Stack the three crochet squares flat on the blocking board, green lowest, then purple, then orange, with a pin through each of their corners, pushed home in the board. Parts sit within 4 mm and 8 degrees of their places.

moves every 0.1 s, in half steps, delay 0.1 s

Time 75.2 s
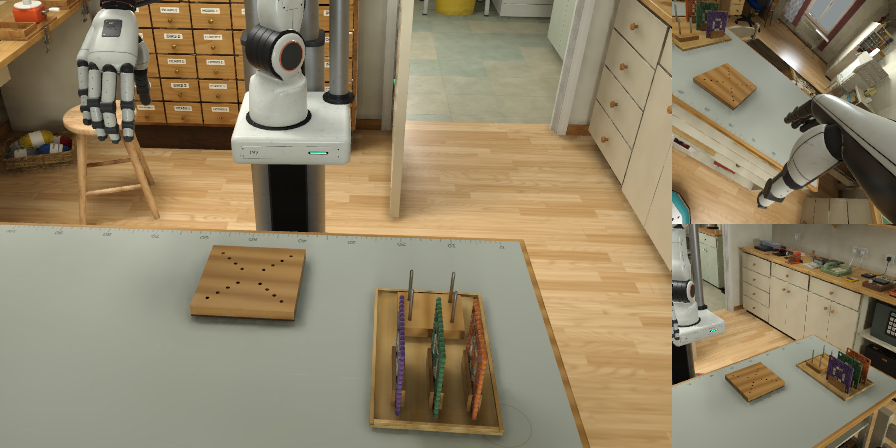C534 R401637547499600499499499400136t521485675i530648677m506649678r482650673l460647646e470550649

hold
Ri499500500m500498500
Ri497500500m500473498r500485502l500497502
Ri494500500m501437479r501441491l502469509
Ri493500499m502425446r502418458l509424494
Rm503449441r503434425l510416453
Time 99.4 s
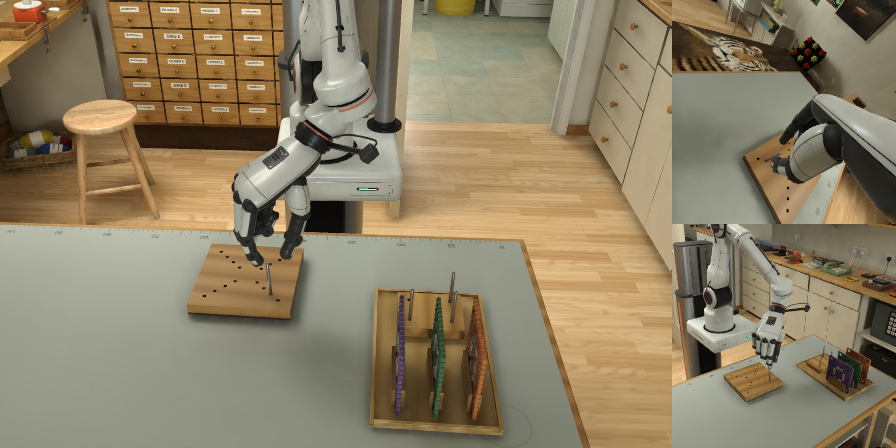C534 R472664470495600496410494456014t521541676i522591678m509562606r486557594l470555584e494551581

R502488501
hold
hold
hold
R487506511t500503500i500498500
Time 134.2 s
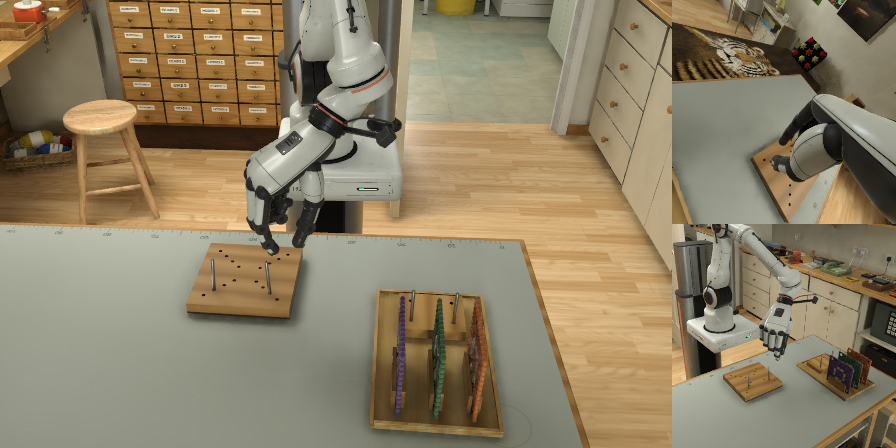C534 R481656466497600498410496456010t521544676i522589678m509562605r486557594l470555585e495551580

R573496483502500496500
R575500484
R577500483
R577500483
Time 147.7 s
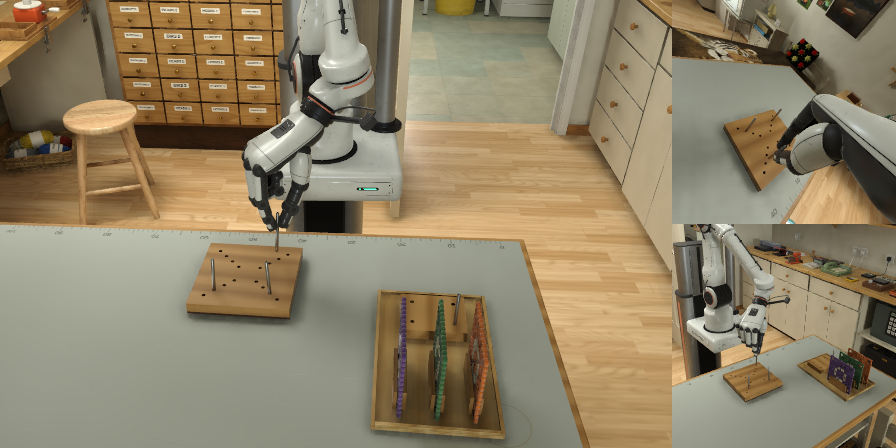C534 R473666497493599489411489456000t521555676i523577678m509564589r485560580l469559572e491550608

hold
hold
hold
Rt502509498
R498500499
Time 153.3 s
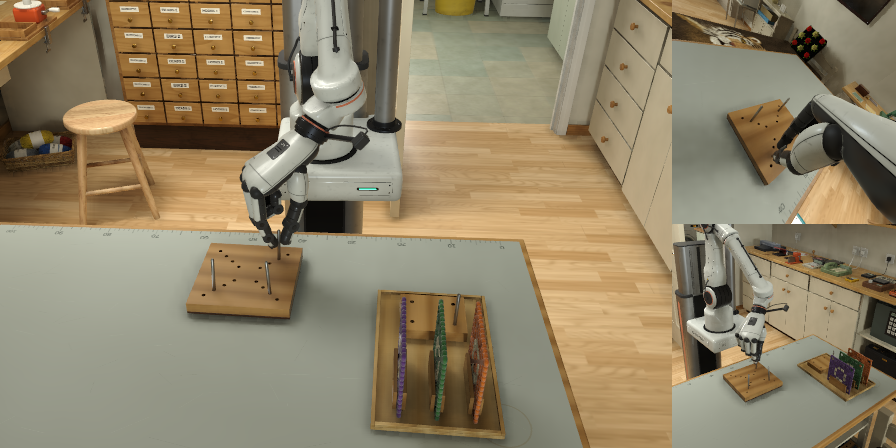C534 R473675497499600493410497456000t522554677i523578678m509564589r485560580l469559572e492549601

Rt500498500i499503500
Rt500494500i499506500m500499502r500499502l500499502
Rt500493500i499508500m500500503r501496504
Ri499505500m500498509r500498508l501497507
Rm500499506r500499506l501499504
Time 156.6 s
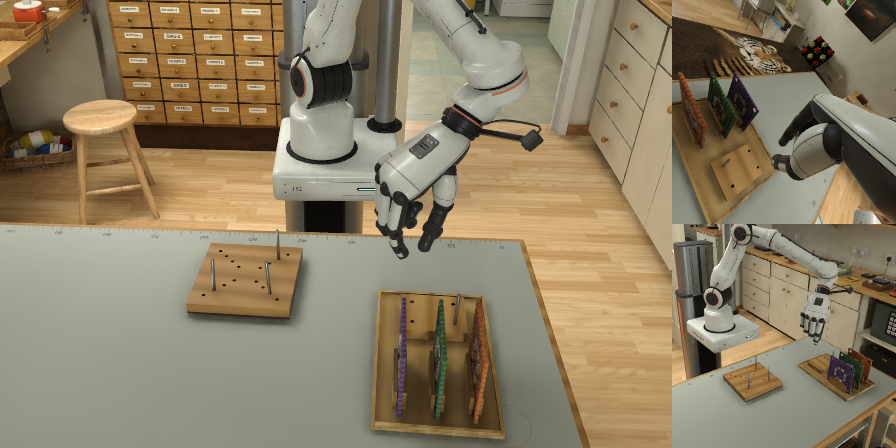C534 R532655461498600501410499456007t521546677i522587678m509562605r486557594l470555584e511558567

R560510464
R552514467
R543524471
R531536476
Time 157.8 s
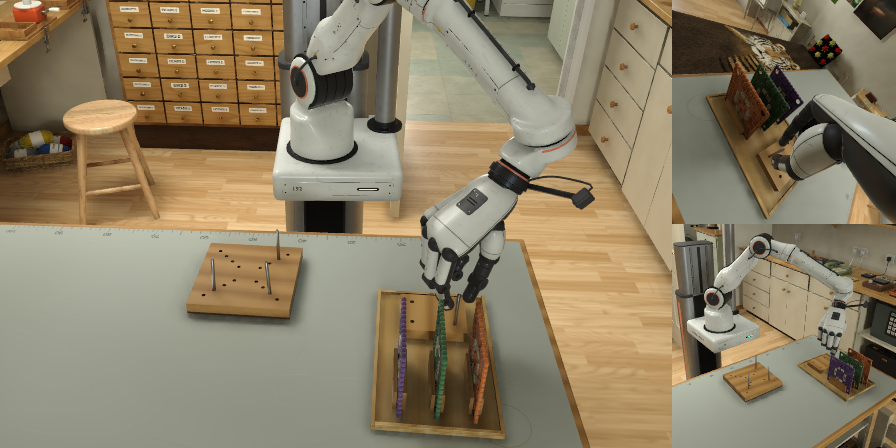C534 R548673451499600500410499456007t521546677i522587678m509562605r486557594l470555584e524571551

R497508501
R499504502
R499500502
hold
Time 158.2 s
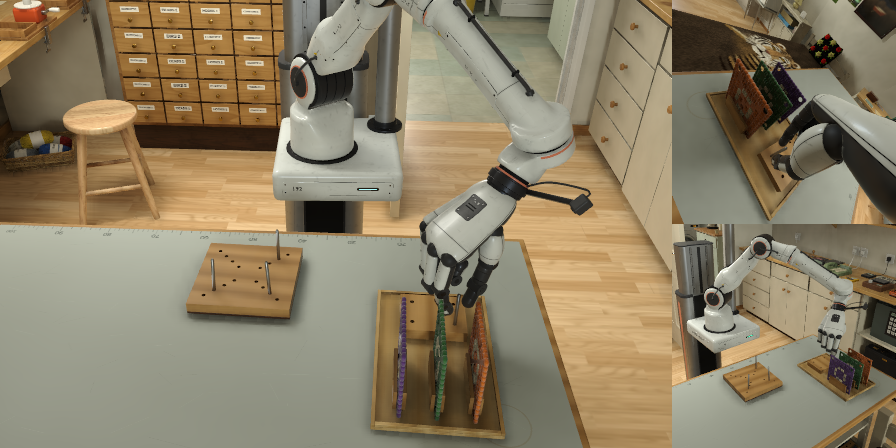C534 R548675451499600500410499456007t521546677i522587678m509562605r486557594l470555584e524571551

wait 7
R498498504
hold
hold
hold
R496498503
R497498505
hold
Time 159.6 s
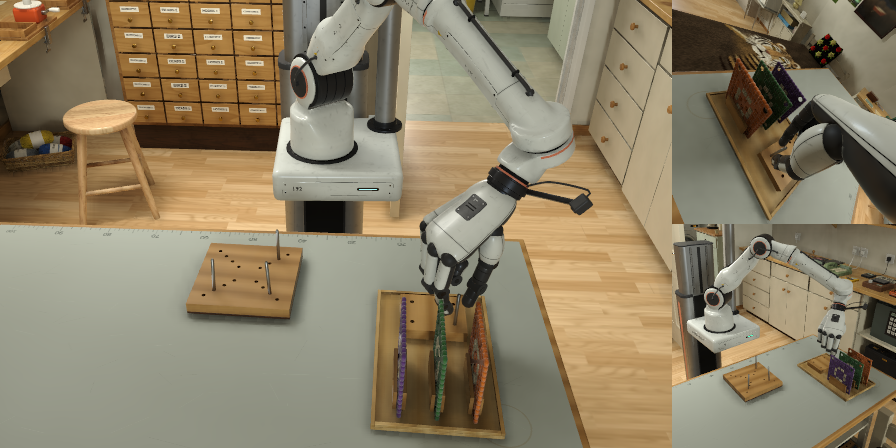C534 R548675451499600500410499456007t521546677i522587678m509562605r486557594l470555584e524571551

hold
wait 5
Rt500506500i501496501
hold
Rt500506500i501495500
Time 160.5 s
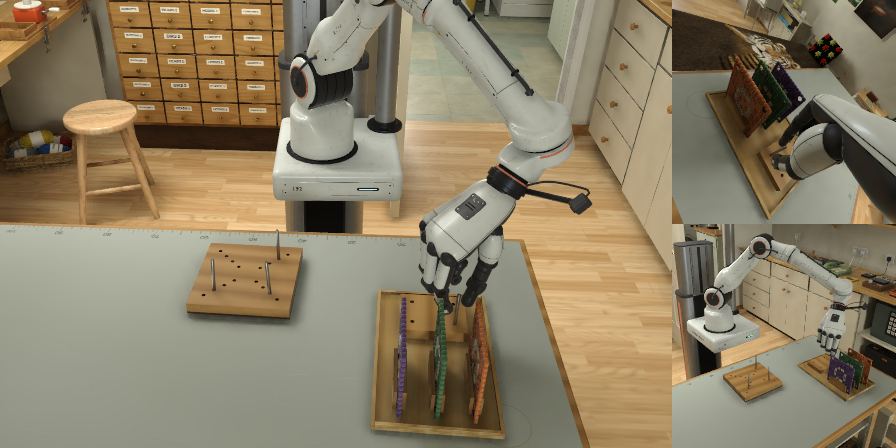C534 R548675451499600500410499456005t521547677i522586678m509562605r486557594l470555584e524571551

Rt500505500i501493500
Rt500505500i500494500
Rt499505500i500493500
Rt500503499i500496499
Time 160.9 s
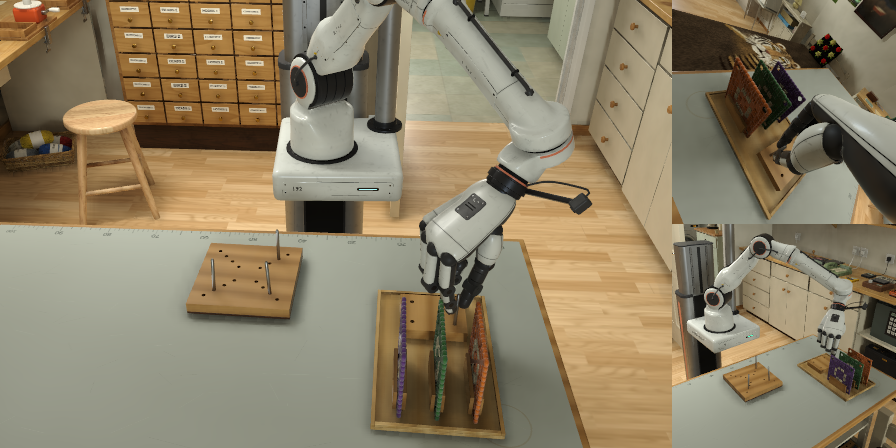C534 R548675451499600500410499456000t522554677i523579679m509562605r486557594l470555584e524571551

Rt501506497i501492497m500500497r500500498l500500498
Rt502510496i502490496m500499495r500500496l501500496
Rt501510497m500500495r500500496l501501496
Rt501510497m500500495r500500496l501501496
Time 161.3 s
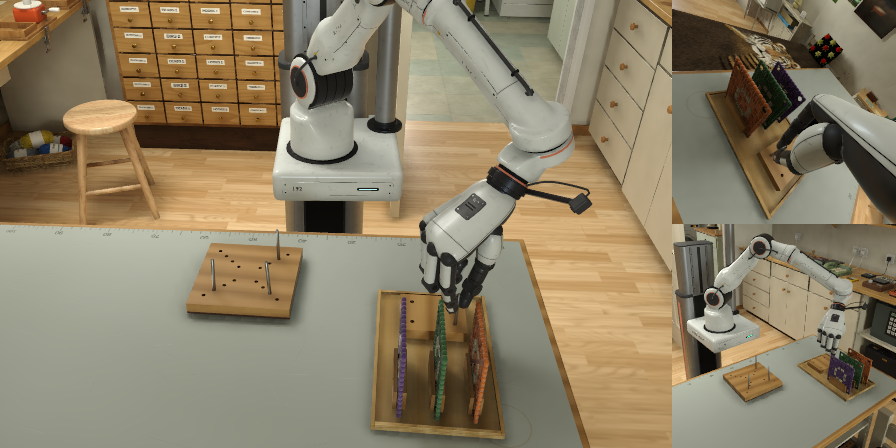C534 R548675451499600500410499456000t522555677i523577679m509562602r486557592l470556582e524571551

Rm500500496r500500496l501501497
Ri501490497m500500496r500501496l500501497
R497494501m500500496r500501496l500501497
R497490501m500500496r500501496l500501497
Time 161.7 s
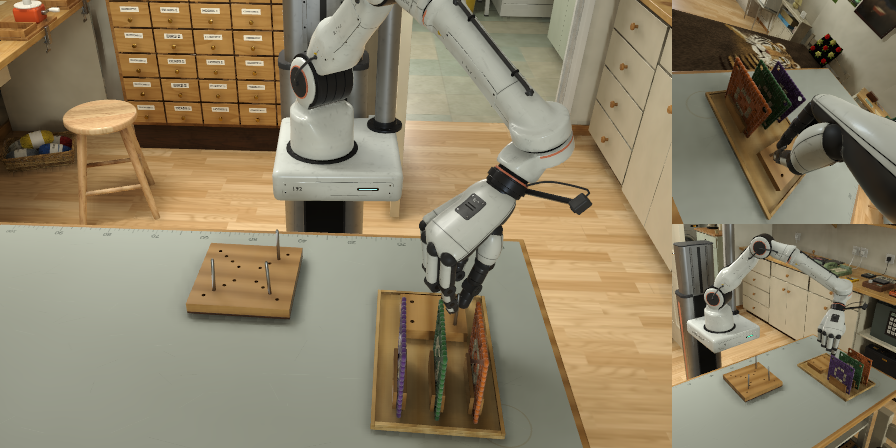C534 R548675451499600500410499456000t522555676i523577679m509562597r486557586l470557577e524571551

R499482502m500500496r500501496l500501497
R499474502m500501496r499501497l500501497
R498458504
R494440506m500502498r499502498l500501499
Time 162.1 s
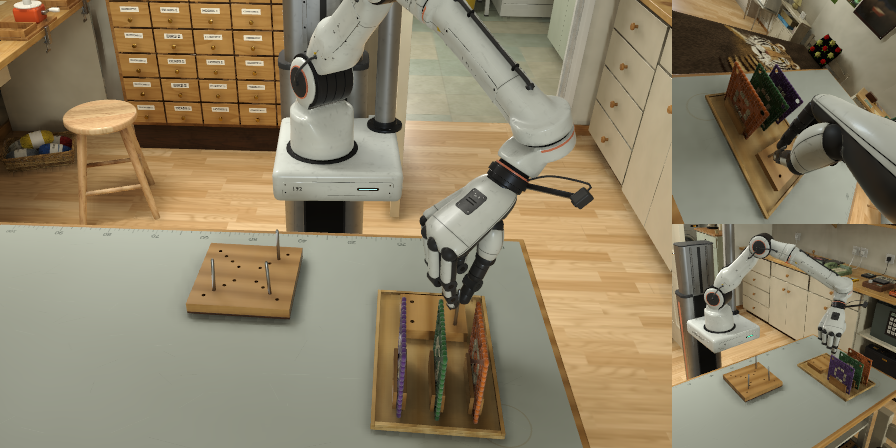C534 R548671451499600500410499456000t522555677i523577679m509562591r486559581l470559573e523570552

R485436510
R472452514
R458472518
R445482522
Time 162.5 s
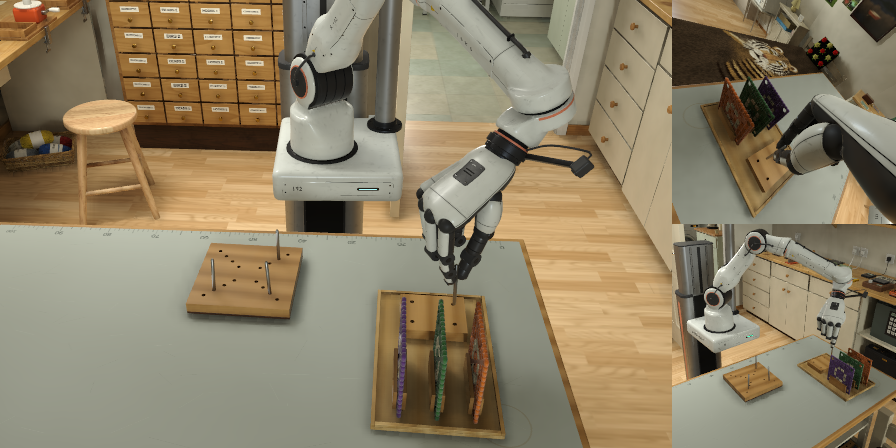C534 R545660453499600500410499456000t522555677i523577679m509564589r485560580l469560572e520566556

R435490528501500503500
R429496534
R428498536499500502500
R426496533
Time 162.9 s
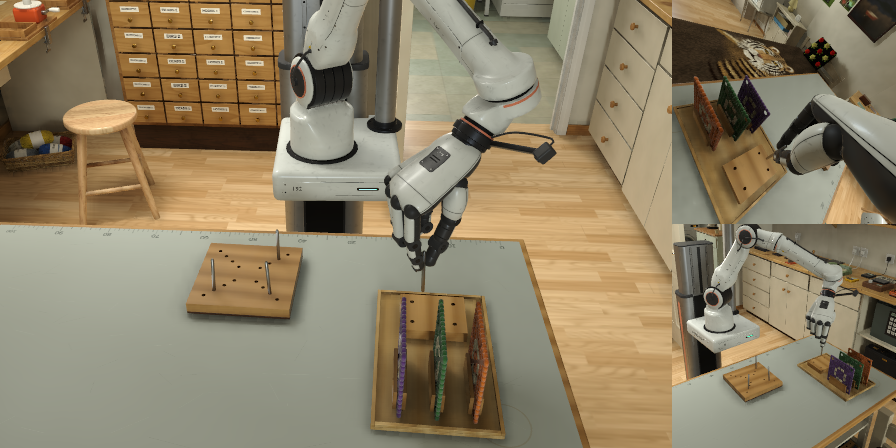C534 R532658458499600500410499455000t522555677i523577679m509564589r485560580l469560572e513560563

R427496531499502502500
R431498531
R435498533500500504500
R435496533
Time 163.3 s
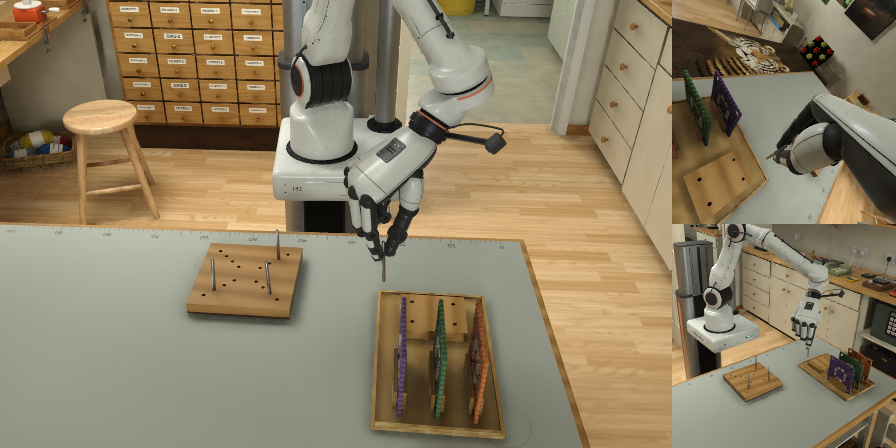C534 R516658465499600499410498456000t522555677i523577679m509564589r485560580l469560572e505555572

R435496533
R432496534499502502500
R432496534
R433494532
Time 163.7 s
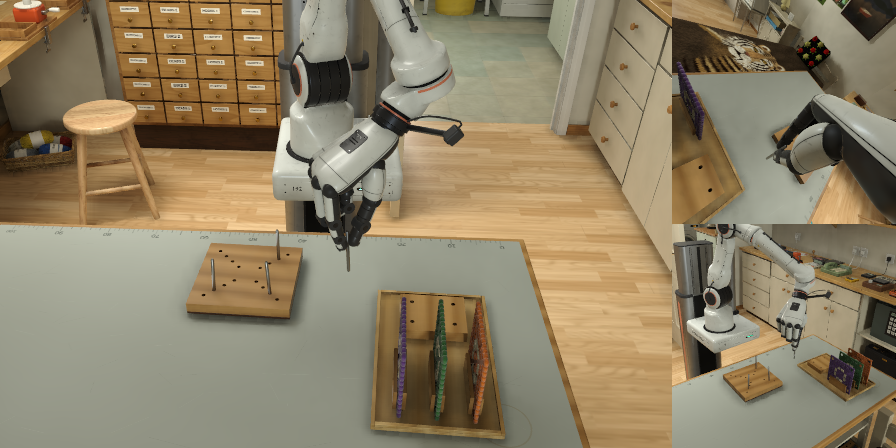C534 R502657472497600499410497456000t522555677i523577679m509564589r485560580l469560572e499552581

R431494531500500504500
R431496531
R432498534
R431498535
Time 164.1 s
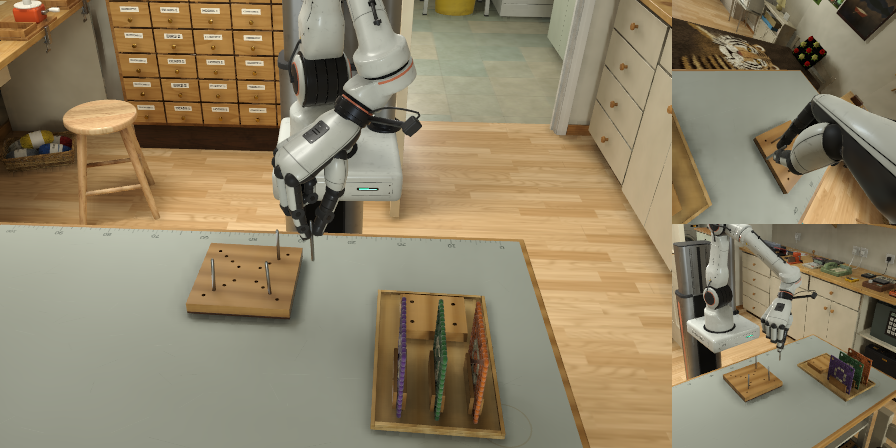C534 R487657478496600498411496456000t522555677i523577679m509564589r485560580l469560572e495550589

R431498535
R432498534498500504500
R434502535
R435504536
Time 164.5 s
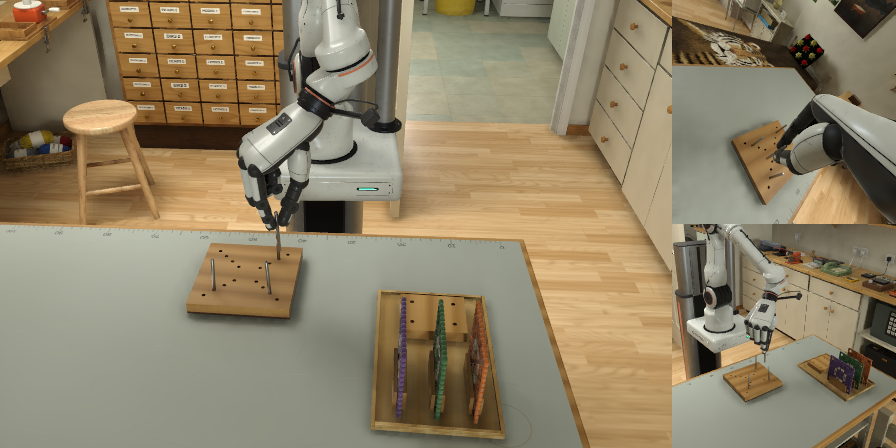C534 R472657485496600498411495455000t522555676i523577679m509564589r485560580l469560572e492549599

R439508537
R441512538
R441518538
R443522538
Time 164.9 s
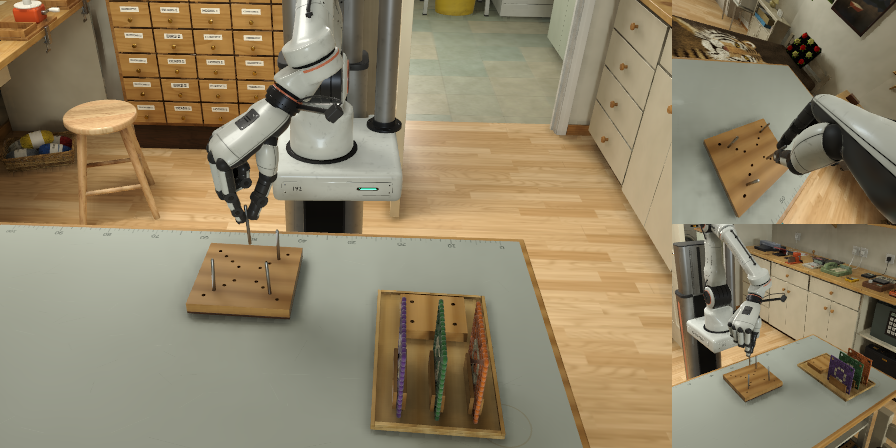C534 R458659493496600498411495455000t522555676i523577679m509564589r485560580l469560572e493549606

R454526530
R470528518
R485522508
R494510503
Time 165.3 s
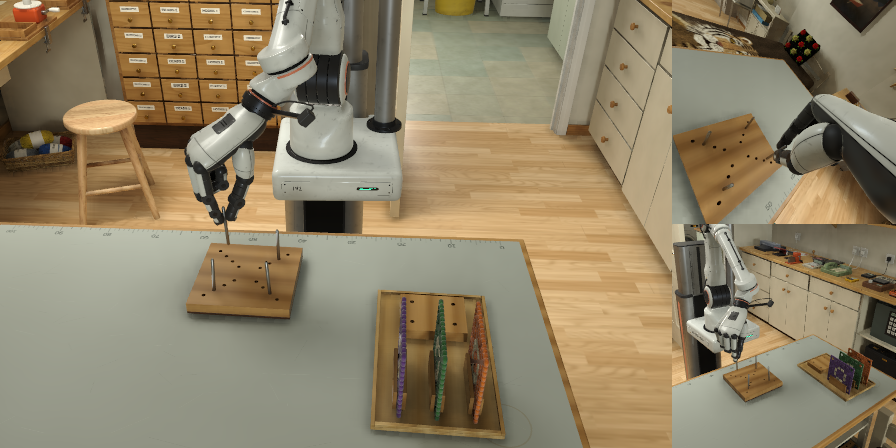C534 R448664499496600497411495455000t522555676i523577679m509564589r485560580l469560572e494550608

hold
Rt500509497r500501499
hold
hold
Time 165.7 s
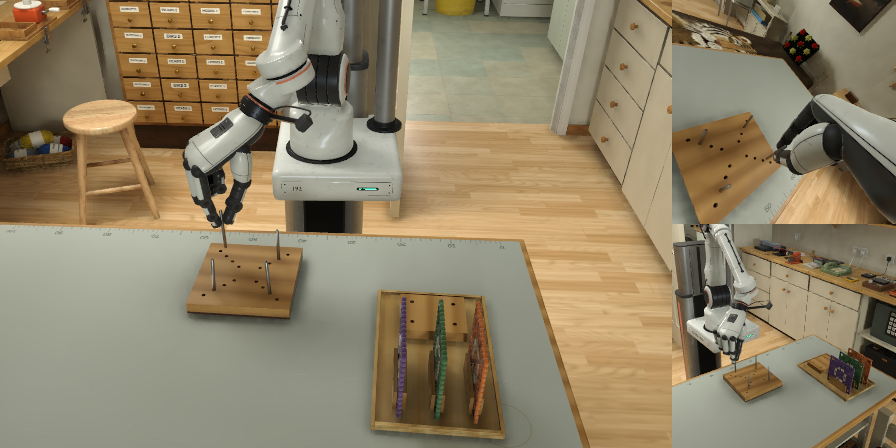C534 R447666499495600498411494456000t521555676i523577679m509564589r486560580l469560572e494550607

hold
R500500500
R501500498
R501500498
hold
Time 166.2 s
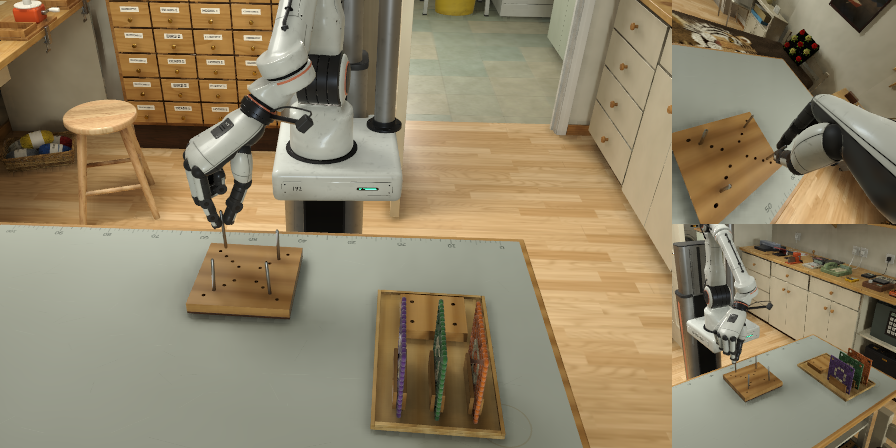C534 R448666499495600498411494456000t521555676i523577679m509564589r486561579l469560572e494549607

hold
R502504501
R503510499499500502500
R503512499498500504500
R503510499
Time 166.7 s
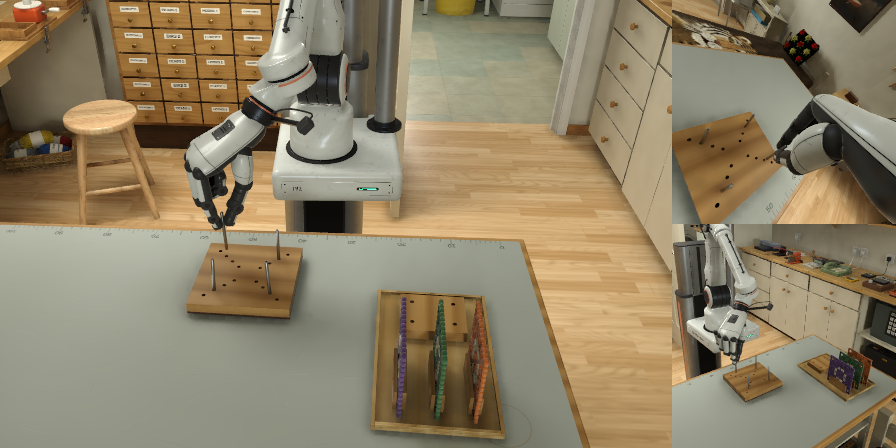C534 R448667499494600497411493456000t521555676i523577679m509564589r486561579l469560572e493549606

R502508501499500502500
R502506501
R502504501499500502500
R502502501
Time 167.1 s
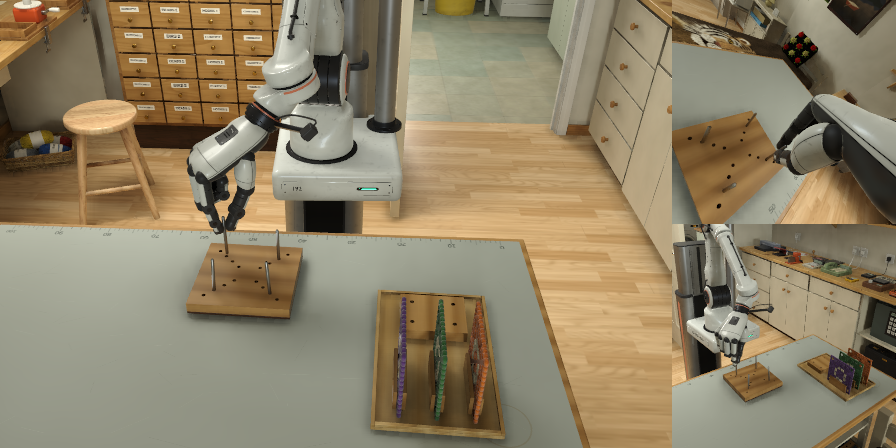C534 R448669499492600497411492456000t521555676i523577679m509564589r486561579l469560572e493549605

hold
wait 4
R498500504
hold
R498500504
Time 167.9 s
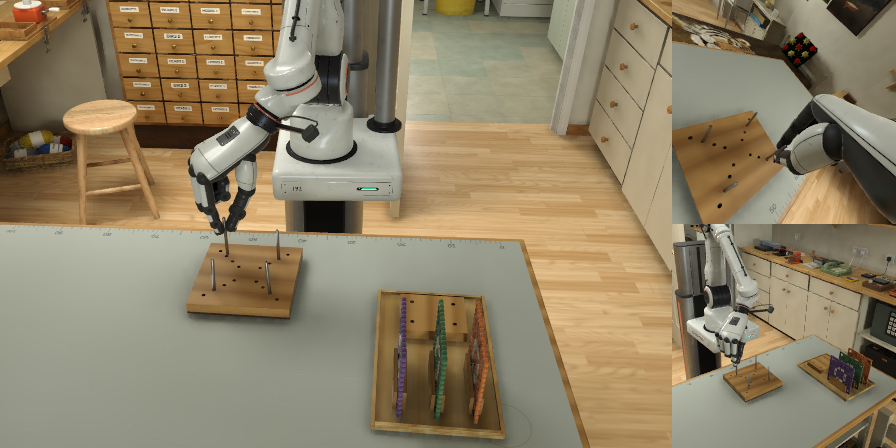C534 R448669499492600496411491456000t521555676i523577679m509564589r486561579l469560572e493549605

hold
hold
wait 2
R500500500
R498502499
